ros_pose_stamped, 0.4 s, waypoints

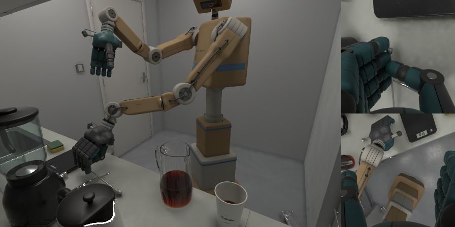R 637 85 442, 15 33 -93, 38 -89 -26, 156, tips 0 -96 181, 43 93 184, 14 93 184, -14 93 184, -43 93 184. L 743 311 50, 51 27 -82, -56 -62 -55, 0, tips 0 -8 167, 43 -26 184, 14 -26 184, -14 -26 184, -43 -26 184. Camera 515 1084 527, -19 -92 -33, -98 21 -4
right_pose: {position: {x: 0.6371, y: 0.0849, z: 0.4424}, orientation: {x: -0.965, y: -0.182, z: -0.106, w: 0.153}}
right_gripper: {position: 0.1564}
right_thumb: {thumb_x: 0.0000, thumb_y: -0.0958, thumb_z: 0.1806}
right_index: {index_x: 0.0427, index_y: 0.0929, index_z: 0.1837}
right_middle: {middle_x: 0.0142, middle_y: 0.0929, middle_z: 0.1837}
right_ring: {ring_x: -0.0142, ring_y: 0.0929, ring_z: 0.1837}
right_little: {little_x: -0.0427, little_y: 0.0929, little_z: 0.1837}
left_pose: {position: {x: 0.7427, y: 0.3112, z: 0.0497}, orientation: {x: -0.878, y: 0.370, z: -0.194, w: 0.233}}
left_gripper: {position: 0.0000}
left_thumb: {thumb_x: 0.0000, thumb_y: -0.0083, thumb_z: 0.1674}
left_index: {index_x: 0.0427, index_y: -0.0258, index_z: 0.1838}
left_middle: {middle_x: 0.0142, middle_y: -0.0259, middle_z: 0.1838}
left_ring: {ring_x: -0.0142, ring_y: -0.0258, ring_z: 0.1838}
left_little: {little_x: -0.0427, little_y: -0.0258, little_z: 0.1838}

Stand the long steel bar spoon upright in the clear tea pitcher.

right_pose: {position: {x: 0.6372, y: 0.0849, z: 0.4422}, orientation: {x: -0.966, y: -0.182, z: -0.106, w: 0.153}}
left_pose: {position: {x: 0.7482, y: 0.3401, z: 0.1324}, orientation: {x: -0.844, y: 0.219, z: -0.348, w: 0.344}}
left_thumb: {thumb_x: 0.0000, thumb_y: -0.0203, thumb_z: 0.1596}
left_index: {index_x: 0.0427, index_y: -0.0161, index_z: 0.1803}
left_middle: {middle_x: 0.0142, middle_y: -0.0161, middle_z: 0.1803}
left_ring: {ring_x: -0.0142, ring_y: -0.0161, ring_z: 0.1803}
left_little: {little_x: -0.0427, little_y: -0.0160, little_z: 0.1803}
